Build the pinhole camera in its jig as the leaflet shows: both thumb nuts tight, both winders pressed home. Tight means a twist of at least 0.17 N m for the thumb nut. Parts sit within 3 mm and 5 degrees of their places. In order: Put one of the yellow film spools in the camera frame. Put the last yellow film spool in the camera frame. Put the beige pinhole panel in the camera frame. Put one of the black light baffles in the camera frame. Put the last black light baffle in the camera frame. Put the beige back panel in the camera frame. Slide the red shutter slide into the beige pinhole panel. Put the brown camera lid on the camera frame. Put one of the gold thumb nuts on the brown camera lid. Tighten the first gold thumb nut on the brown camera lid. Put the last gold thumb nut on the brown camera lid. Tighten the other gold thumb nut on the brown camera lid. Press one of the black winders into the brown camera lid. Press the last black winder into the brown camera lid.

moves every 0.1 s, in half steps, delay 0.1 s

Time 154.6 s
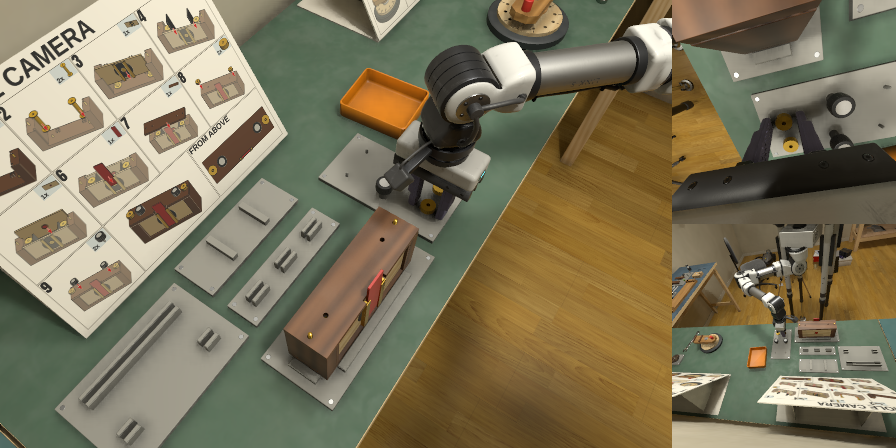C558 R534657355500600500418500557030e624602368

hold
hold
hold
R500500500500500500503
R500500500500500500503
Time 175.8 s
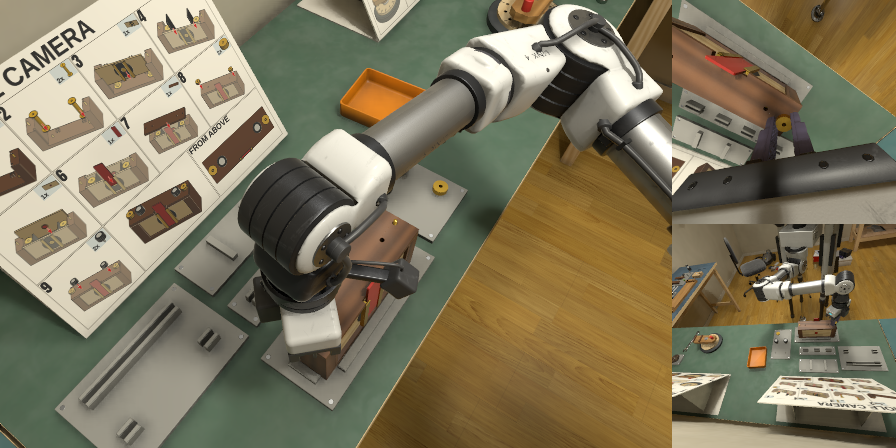C558 R494635298500600500518500402019e561592357

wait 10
R500500500
R500502498500502500500
R500502498500518500500
R500502498500536500500
R500502500500556500500
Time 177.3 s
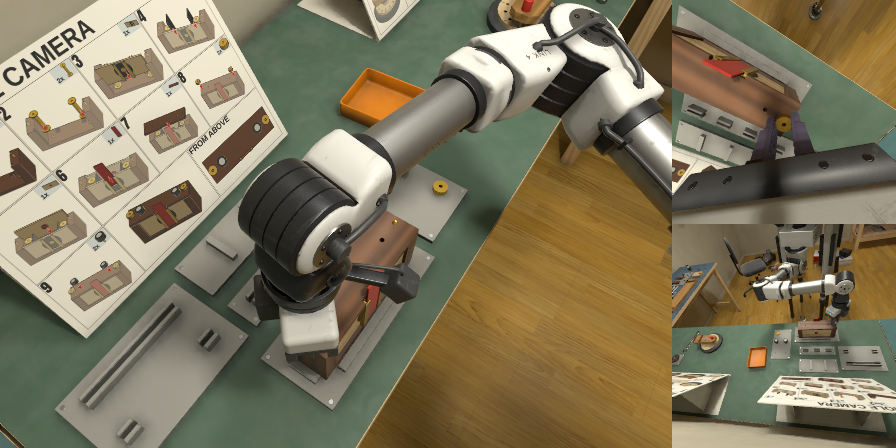C558 R494635298500600500510500400019e561591357

R500502500500570500500
R500502500500576500500
R500502500500578500500
R500502500500578500500
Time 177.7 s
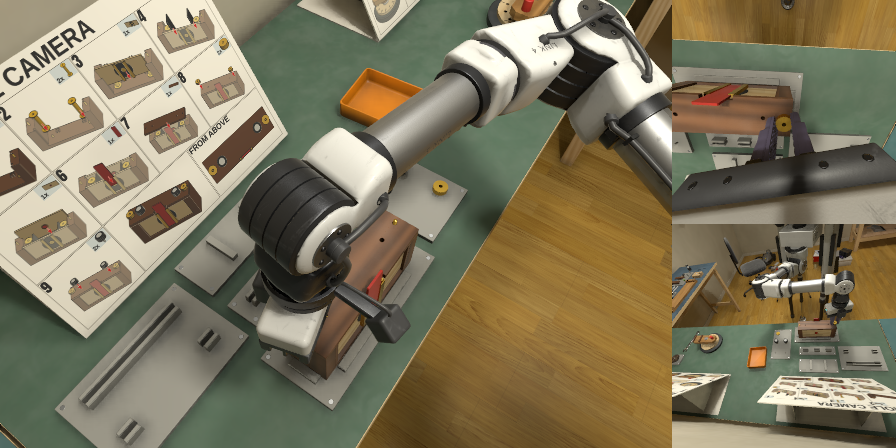C558 R493635298500600500461500408019e561588357

R500502500500578500500
R502502500500578500500
R502502500500578500500
R502502500500578500500
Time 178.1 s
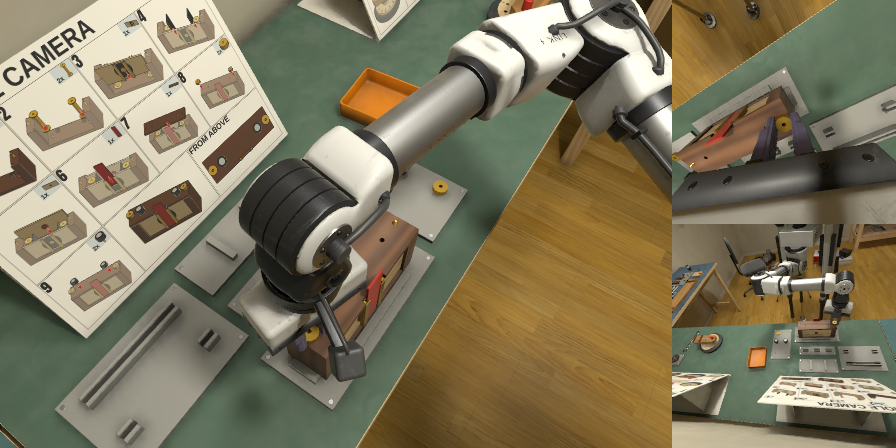C558 R493635298500600500414500449019e563583357

R502502500500578500500
R502502500500578500500e507472493
R502502500500578498500
R502502500500578498500
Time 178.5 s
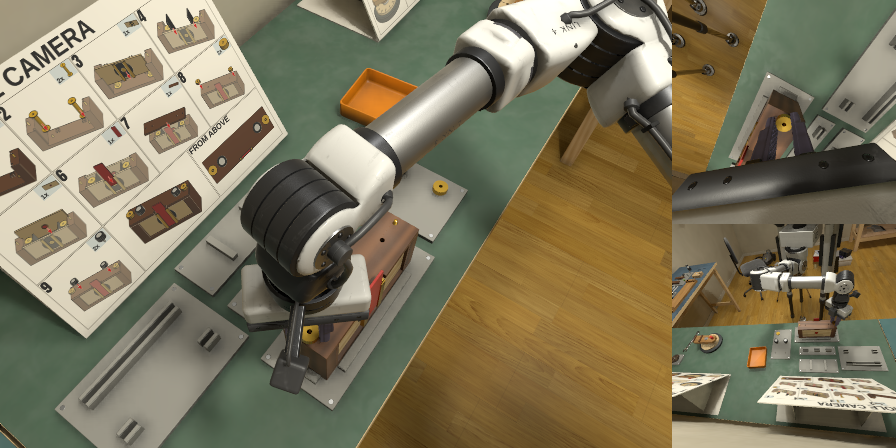C558 R494635298500600500400500502019e564578355

R502502500500578500500
R500502500500578500500e498506502
R500502502500576500500
R500502502500564500500
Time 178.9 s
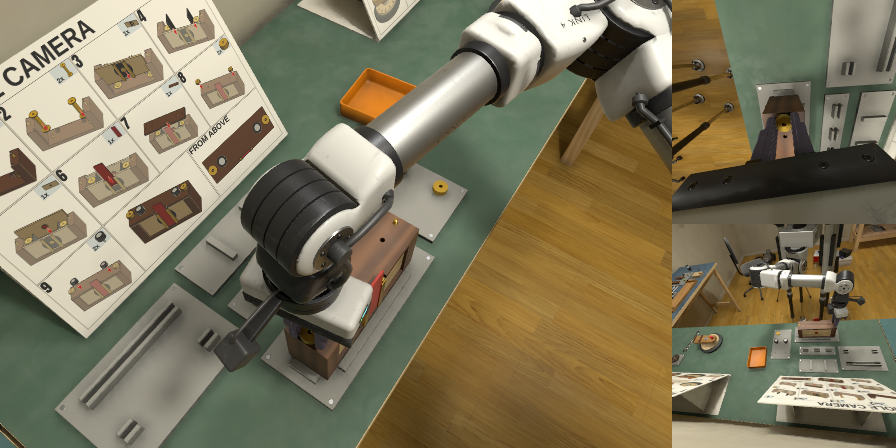C558 R494635299500600500416500555019e564577355

R502502502500548500500
R500502502500532500500
R500502502500522500500
R500500502500516500500
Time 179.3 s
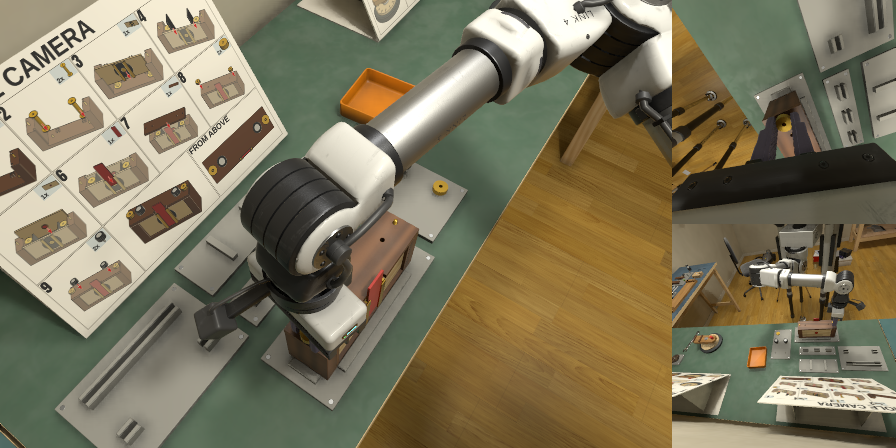C558 R494635299500600500433500574019e565575355

R500500502500512500500
hold
hold
R500500500500518498500e493528507
